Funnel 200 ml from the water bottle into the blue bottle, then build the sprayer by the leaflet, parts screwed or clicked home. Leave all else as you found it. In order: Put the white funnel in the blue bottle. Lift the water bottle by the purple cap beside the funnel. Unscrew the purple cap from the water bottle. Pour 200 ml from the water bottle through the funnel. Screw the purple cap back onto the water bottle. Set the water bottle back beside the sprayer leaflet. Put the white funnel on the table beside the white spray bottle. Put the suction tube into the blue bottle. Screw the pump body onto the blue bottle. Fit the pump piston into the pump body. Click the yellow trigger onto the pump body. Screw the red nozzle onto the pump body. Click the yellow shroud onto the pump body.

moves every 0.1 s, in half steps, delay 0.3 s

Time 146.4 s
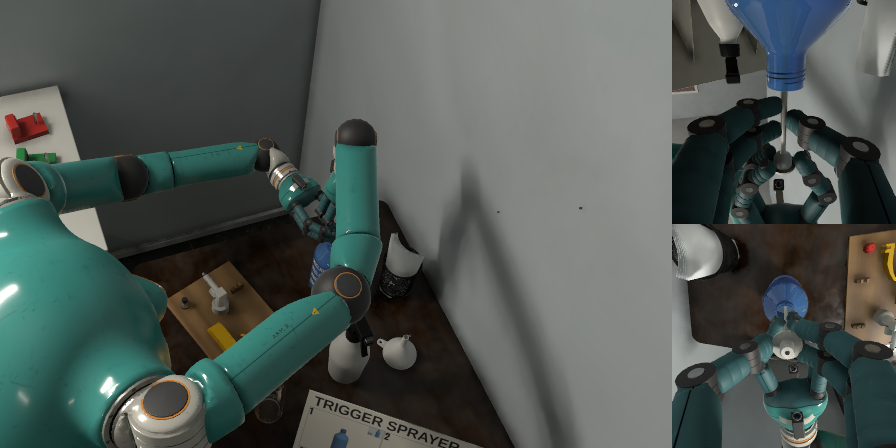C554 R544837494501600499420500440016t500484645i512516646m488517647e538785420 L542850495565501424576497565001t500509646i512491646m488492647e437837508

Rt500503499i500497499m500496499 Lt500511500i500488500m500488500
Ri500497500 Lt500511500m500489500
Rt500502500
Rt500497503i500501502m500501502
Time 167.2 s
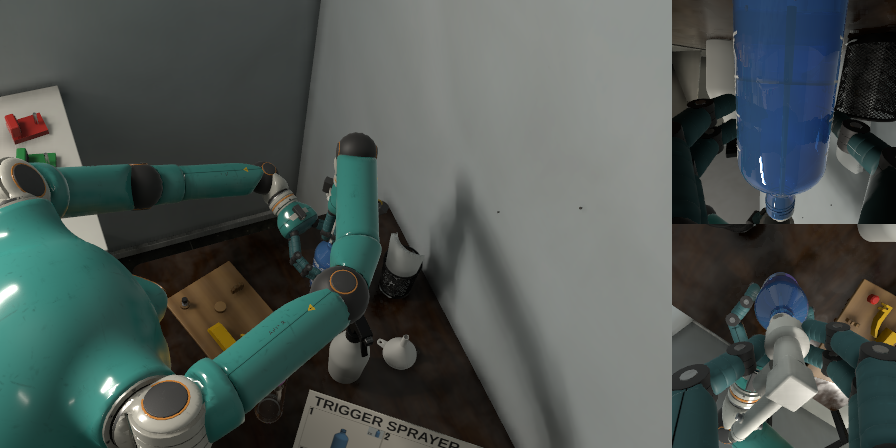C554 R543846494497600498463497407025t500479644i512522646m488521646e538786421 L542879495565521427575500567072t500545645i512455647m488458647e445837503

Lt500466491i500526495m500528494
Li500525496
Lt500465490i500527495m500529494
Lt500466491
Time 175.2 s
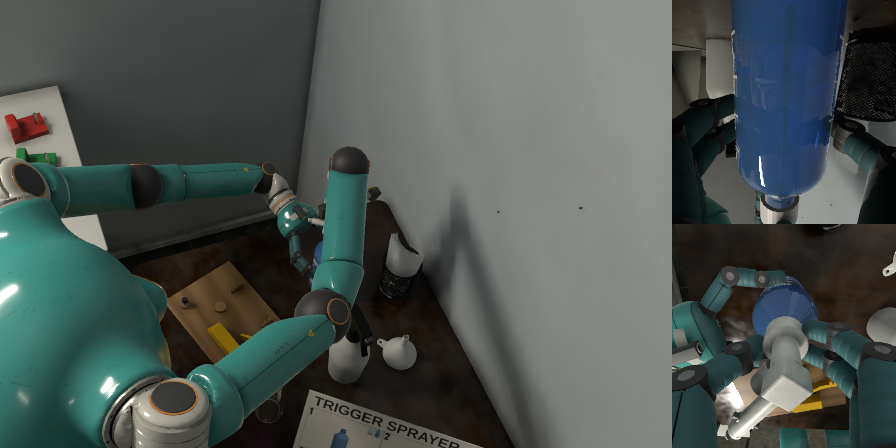C554 R543856495500600499550500414030t500476645i512523646m488522646e533805421 L542879495565521427575500567066t500541645i512458646m488459647e445837503

Rm500510500
hold
hold
hold
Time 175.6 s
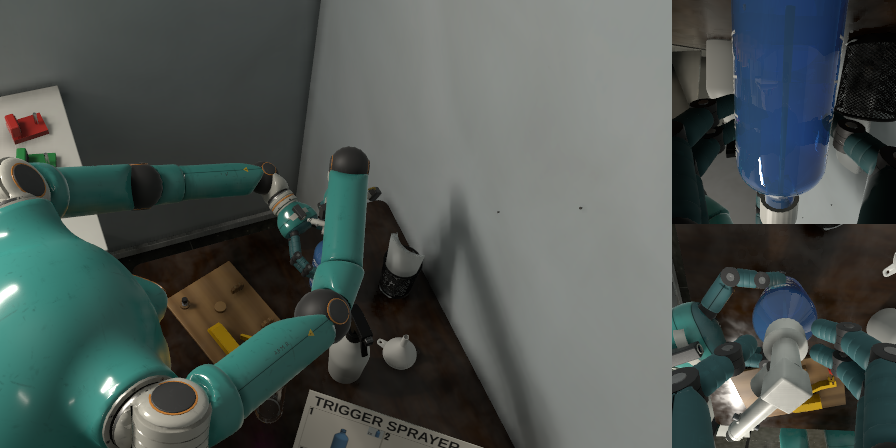C554 R543856495500600500550500414052t500465645i512534646m488534646e533805421 L542879495565521427575500567066t500541645i512458646m488459647e445837503

R500496500
R500466500500498500500
R500430502502492500500
R499418502502468500500
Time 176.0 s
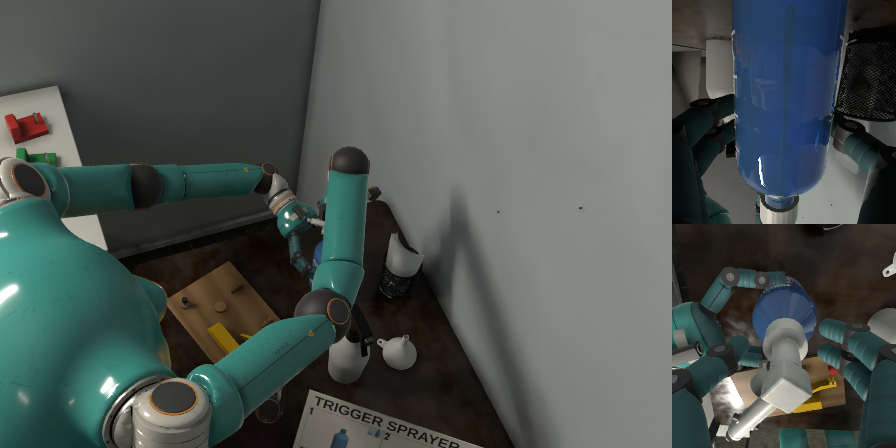C554 R543856495500600499550500414057t500462645i512536646m488536646e533805421 L542879495565521427575500567066t500541645i512458646m488459647e445837503

R500428498500440500500
R500454498498418500500
R500480500498404500500
R500496500500398500500
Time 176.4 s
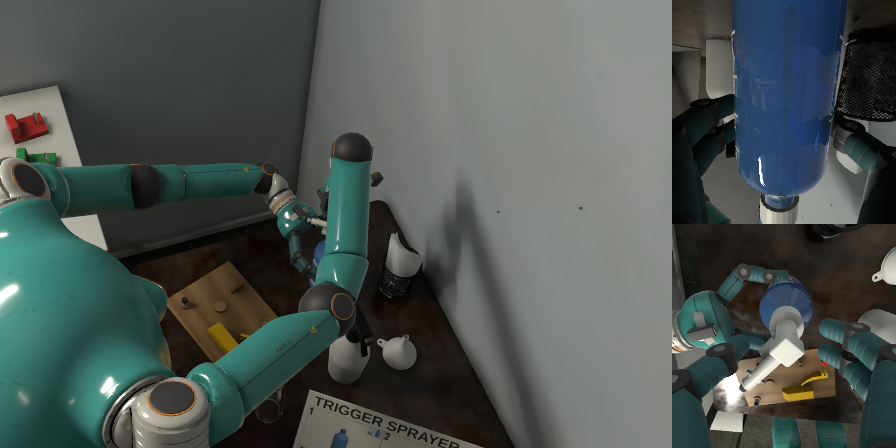C554 R543842495500600501565500424057t500462645i512536646m488536646e535797422 L542879495565521427574500567066t500541645i512458646m488459647e445837503

R502498500500396500500e509486494
R501500498500394500500
R501500498500394500500
R500500500500396500500
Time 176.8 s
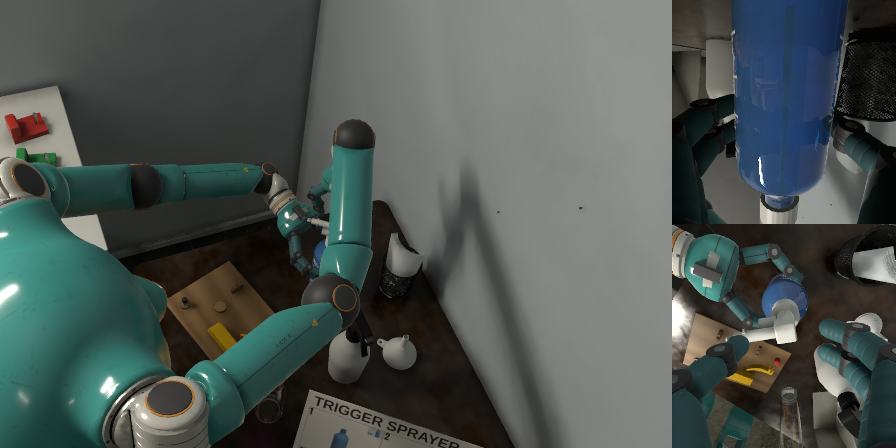C554 R542838495500600500599500486057t500462645i512537646m488536646e536794422 L542879495565521427575500567066t500541645i512458646m488459647e445837504

R502500500500396500500
R502500500500396500500
R500500500500394500500
R500500500498394500500
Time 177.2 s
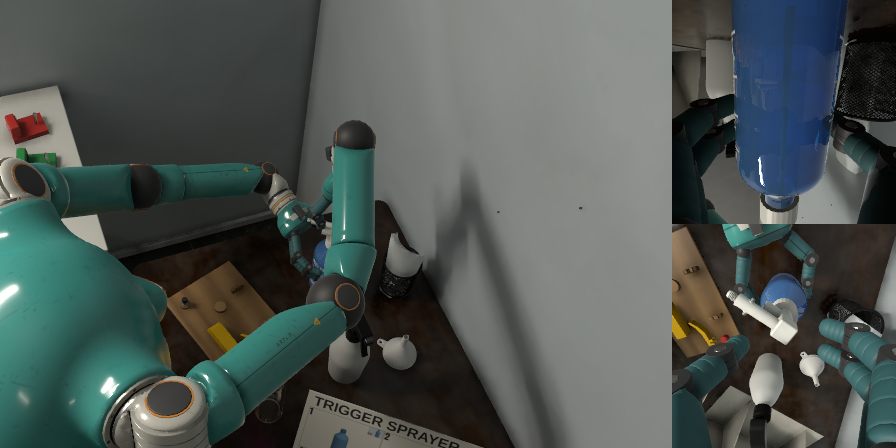C554 R543837494500600500579500561057t500462645i512537646m488536646e537792421 L542879495565521427575500567066t500541645i512458646m488459647e444837504

R500500500498396500500e502486500
R500500500500396500500
R500500500500398500500
R500500500500398500500
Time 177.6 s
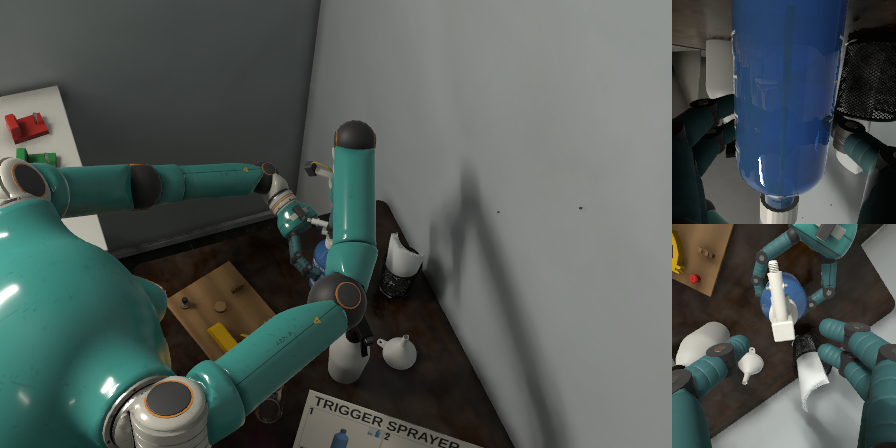C554 R543838494500600500511500599057t500462645i512537646m488536646e537790421 L542879495565521427575500567066t500541645i512458646m488459647e444837504

R500500500500398500500
R500500500500398500500
R500500502500398500500
R500500502500398500500e498488500
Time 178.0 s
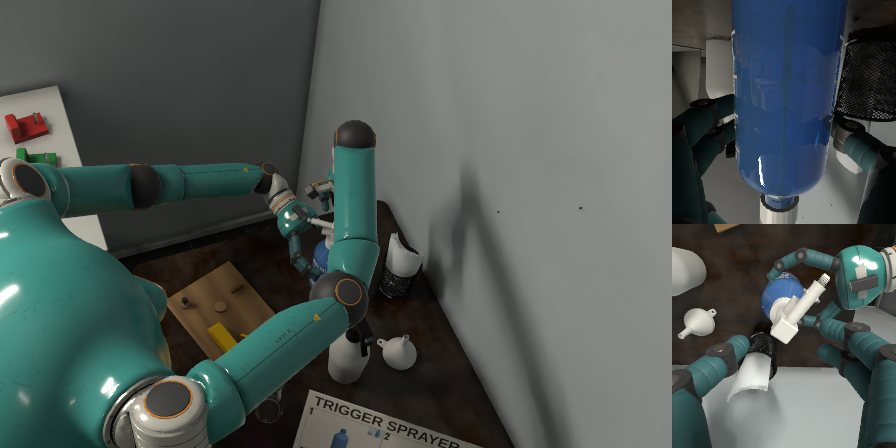C554 R543838494500600500438500578057t500462645i512537646m488536646e538789420 L542879495565521427575500567066t500541645i512458646m488459647e444837504

R500500500500398500500
R500498500500398500500
R498502500498398500500
R499500502500398500500
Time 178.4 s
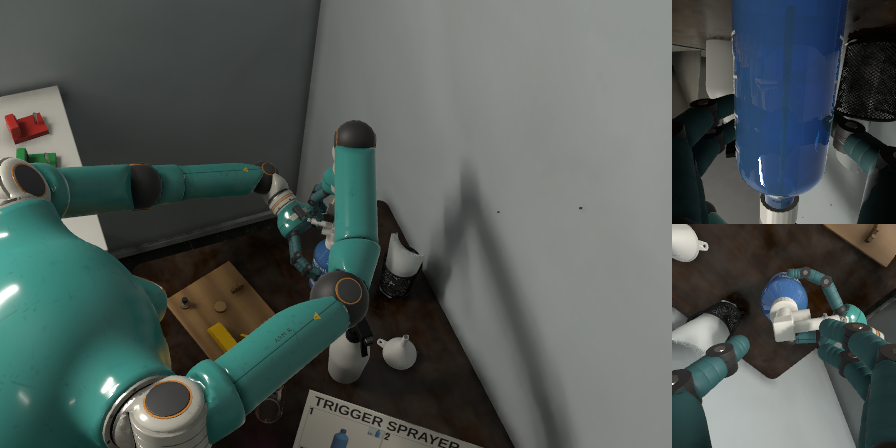C554 R543837495500600500401500513057t500462645i512537646m488536646e538787420 L542879495565521427575500567066t500541645i512458646m488459647e445836503

R500502500500398500500
R502520500500404500500
R500540500500414500500
R498554500500442500500e501520498
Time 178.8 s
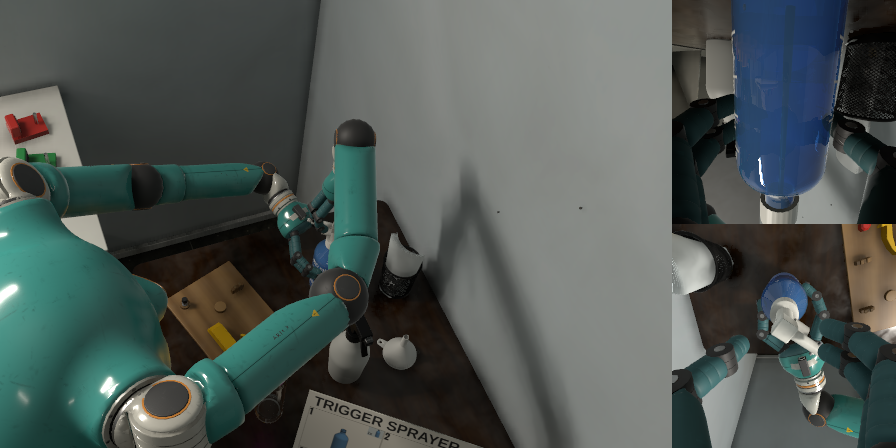C554 R543838495500600500420500440057t500462645i512537646m488536646e538787421 L542879495565521427575500567066t500541645i512458646m488459647e445837503

R500556500500474500500
R500556500
R500554500
R500536500
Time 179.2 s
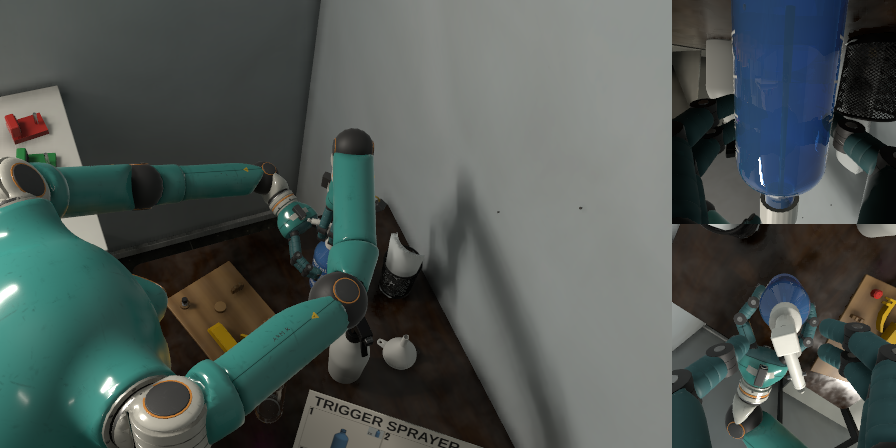C554 R543847495500600500462500407057t500462645i512537646m488536646e538792420 L542879495565521427575500567066t500541645i512458646m488459647e445837503

Rt500503500i500497500m500497500
Rt500505500i500495500m500495500
hold
Rt500505500i500495500m500495500
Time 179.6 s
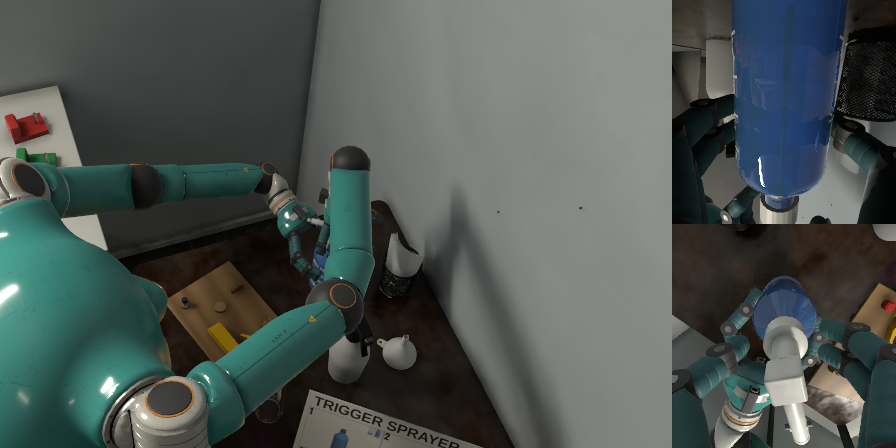C554 R543856495500600500463500407057t500462645i512536646m488536646e537796421 L542879495565521427575500567066t500541645i512458646m488459647e445837503

Rt500505500i500495500m500495500
Rt500505500i500495500m500495500
Rt500505500i500495500m500496500
Rt500504500i500495500m500496500
